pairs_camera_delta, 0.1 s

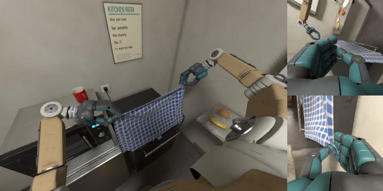R 334 -111 797, -45 48 75, -52 -83 22, 0, tips 0 -13 180, 43 7 184, 14 7 184, -14 7 184, -43 7 184. L -150 95 535, 92 9 38, -15 98 15, 0, tips 0 16 180, 43 -4 183, 14 -4 183, -14 -4 183, -43 -4 183. Head -31 39. Camera 798, 0 -77 -64

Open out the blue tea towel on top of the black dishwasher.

R: position x=-13 y=-10 z=+27 rotation rx=+4.8 ry=+7.0 rz=+4.5 thumb thumb_x=+0 thumb_y=+22 thumb_z=-12 index index_x=+0 index_y=-11 index_z=-5 middle middle_x=+0 middle_y=-11 middle_z=-5 ring ring_x=+0 ring_y=-11 ring_z=-5 little little_x=+0 little_y=-9 little_z=-4 | L: position x=-8 y=-10 z=+19 rotation rx=+1.4 ry=-4.4 rz=-0.4 grip=+1 thumb thumb_x=+0 thumb_y=-23 thumb_z=-11 index index_x=+0 index_y=+8 index_z=-4 middle middle_x=+0 middle_y=+8 middle_z=-4 ring ring_x=+0 ring_y=+8 ring_z=-4 little little_x=+0 little_y=+8 little_z=-4 | head pan=+0.1 tilt=+0.0
